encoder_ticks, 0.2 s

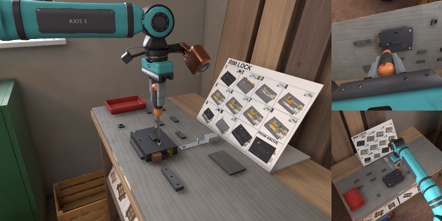R joints 6 6 86 -1 88 -12, 712 -78 211, 0 -2 -100, -10 99 -2, 33. Camera 464 -708 478, 37 84 -41, 92 -40 0
2122,2112,3025,2036,3051,1909,33

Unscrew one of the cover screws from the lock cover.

2127,2111,3032,2050,3047,1630,23
